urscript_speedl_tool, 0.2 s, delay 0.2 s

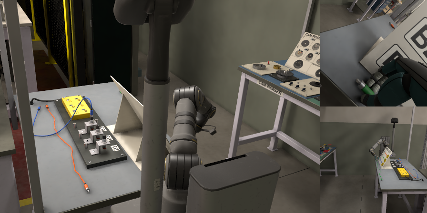R 140 809 1224, 0 100 0, -89 0 -45, 14, tips 12 25 105, 18 53 105, 3 51 105. Base. Camera 1702, 2 43 90, 100 -5 0

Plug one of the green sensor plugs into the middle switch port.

speedl(in_tool([-0.002, -0.001, -0.032, 0.00, 0.00, 0.00]), a=5)
rq_move(232)
set_thumb([-0.001, -0.010, 0.001])
set_index([0.000, -0.011, 0.001])
set_middle([0.000, 0.011, 0.001])
set_base([0.000, 0.000, 0.00])
